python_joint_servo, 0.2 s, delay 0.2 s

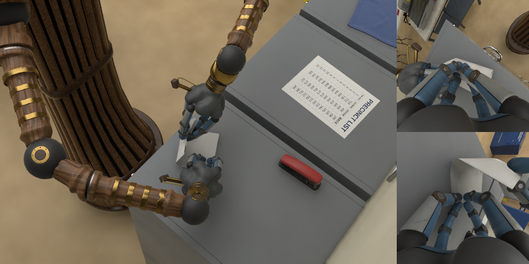R joints 36 76 -88 64 125 -88 -49, 736 -111 24, -38 65 -66, 38 75 54, 12, tips 0 -15 179, 15 0 179, 0 16 179, -15 0 179. L joints 33 90 -95 104 -73 52 -125, 640 -97 99, -6 -60 -80, -99 15 -4, 0, tips 0 6 182, 12 -1 182, -3 -11 183, -15 -3 181. Torso joints 703. Camera 1063 -601 1362, -28 37 -89, 76 65 4
right.servo_j([0.621, 1.325, -1.537, 1.124, 2.189, -1.529, -0.861])
right.gripper.move(0.012)
right.move_thumb(0.000, -0.015, 0.179)
right.move_index(0.015, 0.000, 0.179)
right.move_middle(0.000, 0.016, 0.179)
right.move_ring(-0.015, 0.000, 0.179)
left.servo_j([0.576, 1.579, -1.653, 1.819, -1.267, 0.906, -2.183])
left.gripper.move(0.000)
left.move_thumb(0.000, 0.006, 0.182)
left.move_index(0.012, -0.001, 0.182)
left.move_middle(-0.003, -0.011, 0.183)
left.move_ring(-0.015, -0.003, 0.181)
torso.move(0.703)

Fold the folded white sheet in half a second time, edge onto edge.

right.servo_j([0.620, 1.342, -1.558, 1.126, 2.210, -1.523, -0.861])
right.gripper.move(0.019)
right.move_thumb(0.000, -0.024, 0.182)
right.move_index(0.016, 0.000, 0.179)
right.move_ring(-0.032, -0.006, 0.185)
left.servo_j([0.576, 1.580, -1.651, 1.818, -1.265, 0.908, -2.183])
left.move_thumb(0.000, -0.021, 0.165)
left.move_index(-0.024, 0.000, 0.156)
left.move_middle(0.000, 0.025, 0.157)
left.move_ring(0.020, 0.000, 0.157)
torso.move(0.702)
